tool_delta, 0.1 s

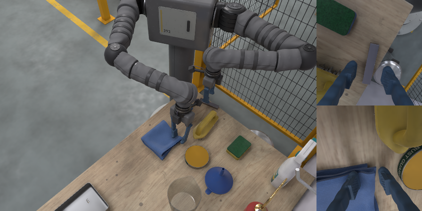R 45 1054 565, -8 96 -26, 74 -12 -66, 34. L 192 1014 763, 0 100 0, 48 0 87, 44. Camera 1086, -4 82 57, 100 5 0

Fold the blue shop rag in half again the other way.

R500504496500500500500 L500500500
